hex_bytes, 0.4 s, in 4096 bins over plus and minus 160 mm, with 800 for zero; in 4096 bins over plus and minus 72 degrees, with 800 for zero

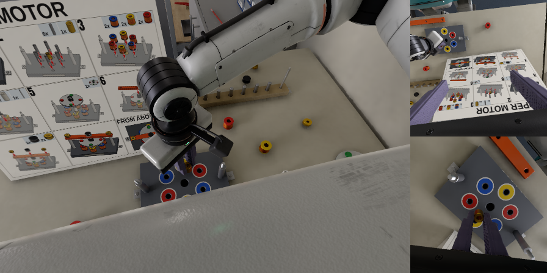R -46 430 167, 0 100 1, -67 1 -75, 19. L -262 29 207, 0 100 0, -97 0 -24, 128. Base. Head -14 60. Camera 505, 0 87 50, 100 0 0

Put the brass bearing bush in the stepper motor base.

8749128FA7F78007BCFF8800800800800800800000800800800800800
